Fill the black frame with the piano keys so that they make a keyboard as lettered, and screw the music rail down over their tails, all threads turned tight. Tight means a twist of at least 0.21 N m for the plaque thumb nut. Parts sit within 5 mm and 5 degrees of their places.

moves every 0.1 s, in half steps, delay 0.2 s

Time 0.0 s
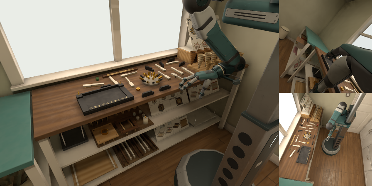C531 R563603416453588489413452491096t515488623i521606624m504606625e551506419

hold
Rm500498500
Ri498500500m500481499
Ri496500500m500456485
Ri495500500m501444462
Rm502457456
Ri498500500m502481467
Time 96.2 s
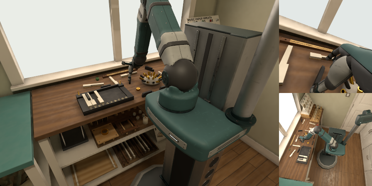C531 R481628513472595514499485599059t515496624i515597626m506544574e514507436

R508536498
R506538499
R502530501
R502516501
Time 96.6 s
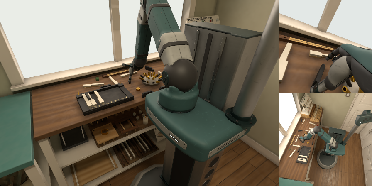C531 R482633513471595515499484599059t515496624i515597626m506544574e513511440

hold
R501500498
Rt500507500i500496499
Rt500513500i500490499
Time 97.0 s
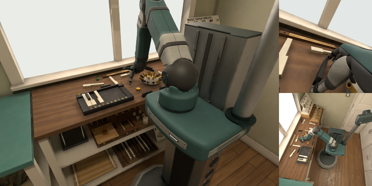C531 R482636513471595515500484599059t515496624i515597626m506544574e513513441

Ri500490500
Rt500504500i500497500
Rt500507500i500493501m500500497
Rt500508500i500491500
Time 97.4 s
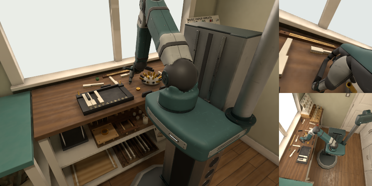C531 R482636513471595515500484599045t515506624i515589625m506544574e513513441

Rt500509500i501490500m500500497
Rt501509500m500500497
R500496500m500500497
R500480500t500510500m500500497
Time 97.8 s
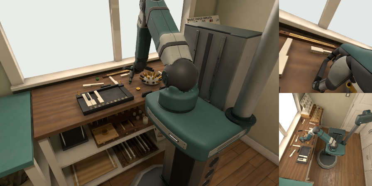C531 R482636513471595515500484599044t515506624i515588625m506544571e513513441

R498458499i500492500m500500497
R492434490500498500500
R483420478500496500500m500500497
R466426460500492500500
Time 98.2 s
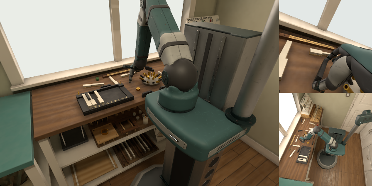C531 R482630513471595515499484599044t515506624i515588625m507544567e514506436

R450446440500488500500m500500497
R440464429498484499500
R436478425497482501500
R436488422499482502500t501510500m500501499
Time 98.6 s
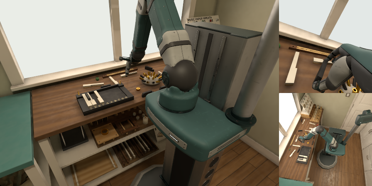C531 R474616503470594513492484598044t515506624i515588625m507544564e513496424

R432494420499482502500
R432498420499480502500
R432500420499480502500
R432500420499478502500
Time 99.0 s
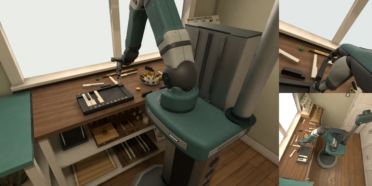C531 R461613486468594508479484596045t515506624i515588625m507545563e508492417

R431500419499478502500
R431500419499478502500
R432502420499478502500
R435508424499478502500
